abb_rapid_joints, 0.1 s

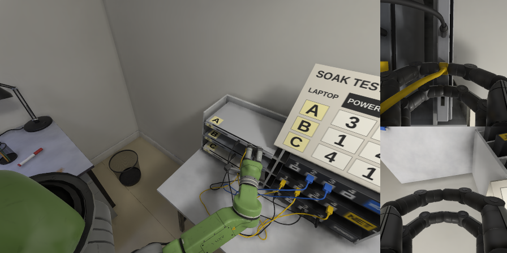R joints 49 8 85 47 74 -150 -45, 454 -562 1137, 43 -20 -88, 43 90 0, 0, tips 18 -6 130, 18 5 131, -18 5 130, -18 -5 131. L joints -39 -20 50 74 -63 -53 -96, 614 -7 1025, 100 9 1, -1 -1 100, 7, tips 18 10 130, 18 -13 129, -18 -5 129, -18 5 130. Torso joints 681. Base. Head 25 41. Camera 105 35 1536, 68 32 -66, 42 -91 0
T_ROB_R: MoveAbsJ [49.4,8.2,85.4,46.5,74.2,-150.3,-44.5], vmax, fine, tool0;
T_ROB_R: g_MoveTo 0.0;
T_ROB_R: Set_thumb [17.8,-5.8,130.4];
T_ROB_R: Set_index [18.4,4.9,130.8];
T_ROB_R: Set_middle [-18.4,4.9,130.4];
T_ROB_R: Set_ring [-18.4,-4.9,130.7];
T_ROB_L: MoveAbsJ [-38.5,-19.8,50.2,73.7,-62.8,-52.7,-95.8], vmax, fine, tool0;
T_ROB_L: g_MoveTo 6.8;
T_ROB_L: Set_thumb [17.7,10.3,130.1];
T_ROB_L: Set_index [18.4,-12.5,129.4];
T_ROB_L: Set_middle [-18.4,-5.2,129.5];
T_ROB_L: Set_ring [-18.4,4.8,129.8];
Set_torso [680.9];
Set_base [0.0,0.0,0.0];
Set_head [24.9,41.3];

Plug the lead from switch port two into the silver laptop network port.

T_ROB_R: MoveAbsJ [49.3,8.5,85.0,46.5,73.9,-150.1,-44.6], vmax, fine, tool0;
T_ROB_R: Set_thumb [18.2,9.1,118.6];
T_ROB_R: Set_index [18.4,-18.1,111.9];
T_ROB_R: Set_middle [-18.4,-18.1,112.1];
T_ROB_R: Set_ring [-18.4,18.6,112.1];
T_ROB_L: MoveAbsJ [-37.6,-18.8,49.8,72.8,-63.3,-50.4,-96.3], vmax, fine, tool0;
T_ROB_L: g_MoveTo 0.0;
T_ROB_L: Set_thumb [18.1,-6.8,118.3];
T_ROB_L: Set_index [20.4,14.6,108.8];
T_ROB_L: Set_middle [-18.4,19.7,109.5];
T_ROB_L: Set_ring [-18.4,-20.2,108.9];
Set_base [0.2,0.0,0.0];
Set_head [24.8,41.3];
